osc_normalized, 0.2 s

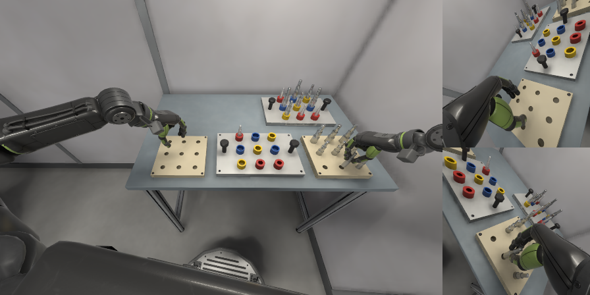R 508 -374 87, 0 1 -100, 79 61 1, 4, tips 15 36 124, 24 54 125, 6 56 125, -10 41 60, -21 40 54. L 448 244 127, 1 -1 -100, -90 43 -1, 46, tips 15 -16 124, 23 -78 126, 7 -77 125, -10 -41 66, -21 -39 59. Base. Camera 98 13 551, 62 12 -77, 18 -98 0

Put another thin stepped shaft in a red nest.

[-0.021, 0.120, 0.123, -0.002, 0.011, -0.015, 1.00, -0.001, 0.009, 0.000, 0.000, 0.000, 0.000, 0.000, 0.000, 0.000, 0.002, 0.004, -0.008, 0.000, 0.000, 0.000, -0.002, 0.000, 0.001, 0.000, 0.000, 0.000, 0.04, 0.000, 0.000, 0.000, 0.000, 0.000, 0.000, 0.000, 0.000, 0.000, 0.000, 0.000, 0.000, 0.000, 0.000, 0.000, 0.000, 0.000, 0.000]
